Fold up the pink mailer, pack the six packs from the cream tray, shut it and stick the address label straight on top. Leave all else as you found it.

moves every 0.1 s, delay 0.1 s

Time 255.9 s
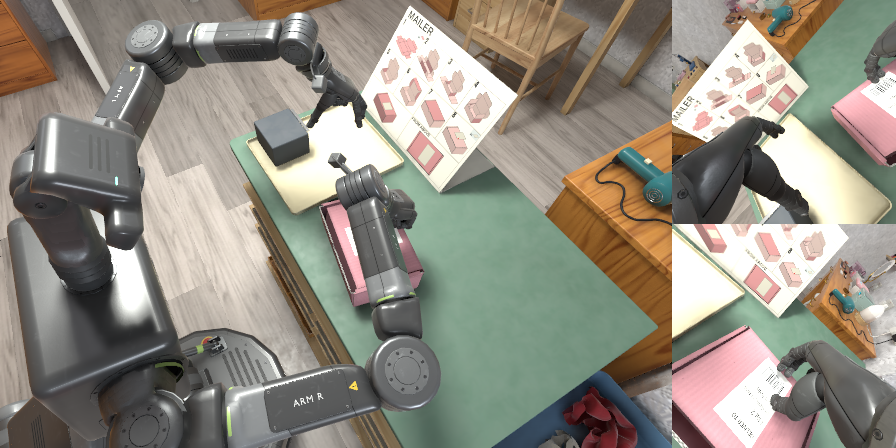C556 R528689374494600496583508555039t515522624i524577626m507576626r490541566l479539560e522651286 L500668433483598495405482474096t515512623i524394624m506394625r490460566l479461559e408629441

R507474436502500496500t500482500i499513499m500514499
R509477432502501496500t500482500i500515500m500516500
R509477431502501496500t501482499i500513500m500517499e495493431
R509477431502500496500t501485499i500512500m500515500e489492429
R508477431502500496500e482494430
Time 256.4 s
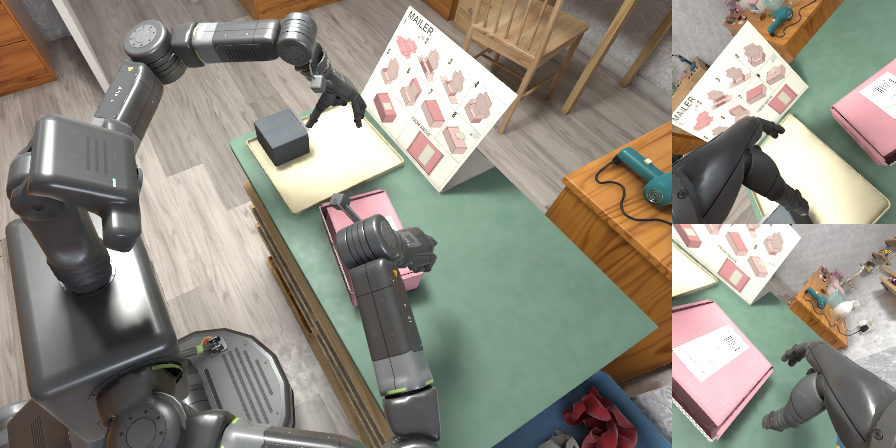C556 R532677342501600500584499554090t515494624i524598626m507600625r490541566l479539560e523647255 L500668432483598495405482473096t515512623i524394624m506394625r490460566l479461559e408629441

R508477431502500496500t500496499i500506499e475497431
R507477436503500496500
R504486458
R501495484
R500499500
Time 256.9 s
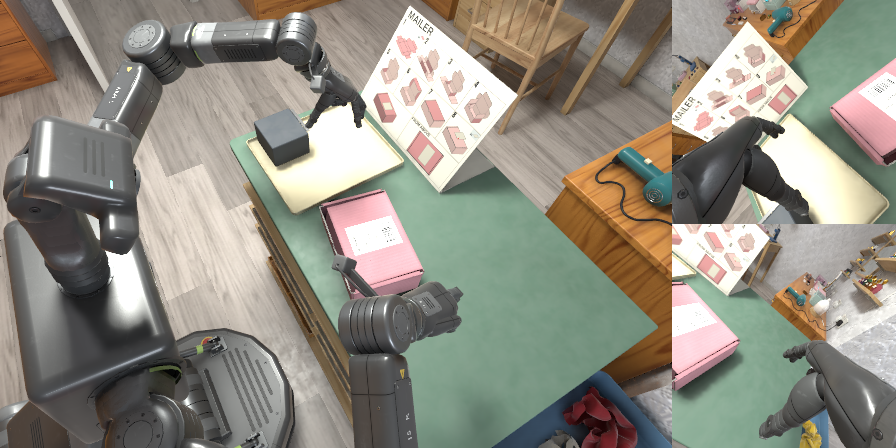C556 R536667314508600505584491554096t515488623i524605625m507606625r490541566l479539560e511645223 L500667432483598496405482473096t515512623i524394624m506394625r490460566l479461559e408629441

hold
hold
hold
hold
hold
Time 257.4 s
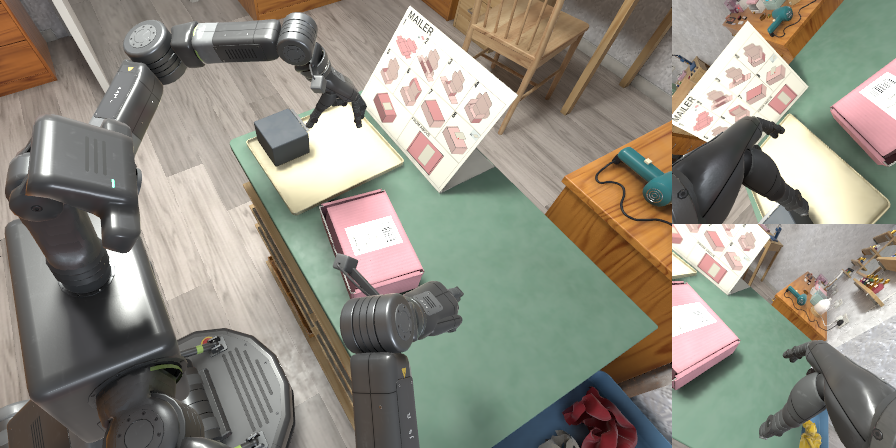C556 R536667314507600504584492554096t515488623i524605625m507606625r490541566l479539560e511645223 L500668432483598495405482473096t515512623i524394624m506394625r490460566l479461559e408629441

hold
hold
hold
hold
hold
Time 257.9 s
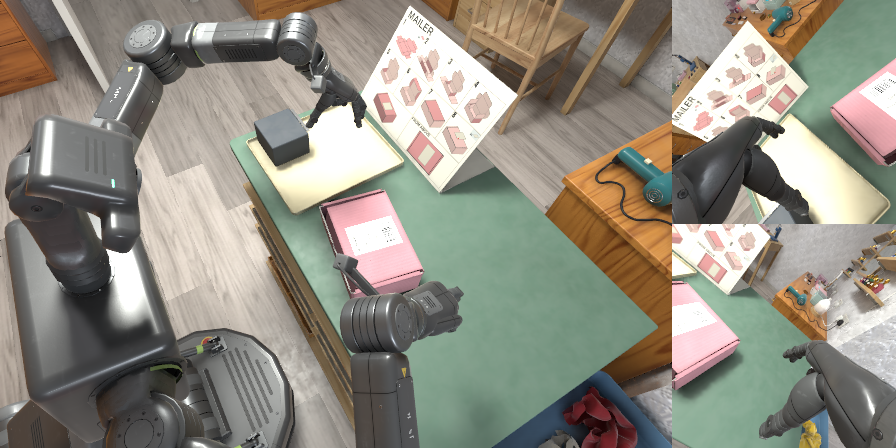C556 R536667314507600504584492554096t515488623i524605625m507606625r490541566l479539560e512645223 L500668432483598495405482473096t515512623i524394624m506394625r490460566l479461559e408629441

hold
hold
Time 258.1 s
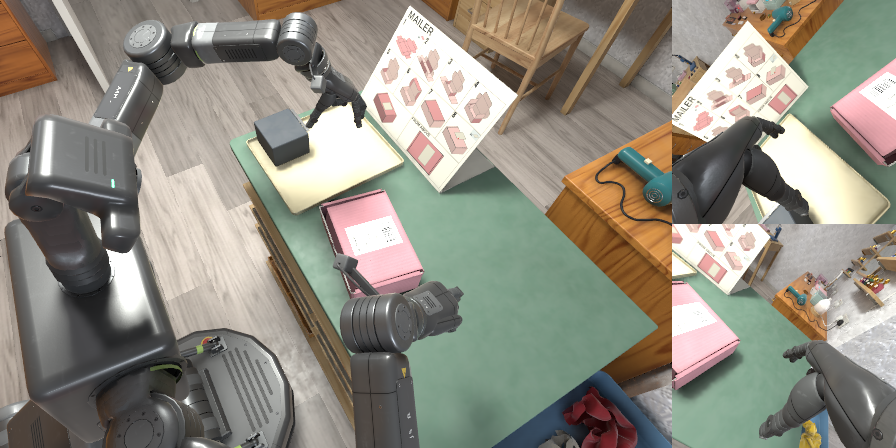C556 R536667314507600504584492554096t515488623i524605625m507606625r490541566l479539560e512645223 L500668432483598495405482473096t515512623i524394624m506394625r490460566l479461559e408629441

hold
hold
hold
hold
hold
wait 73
done
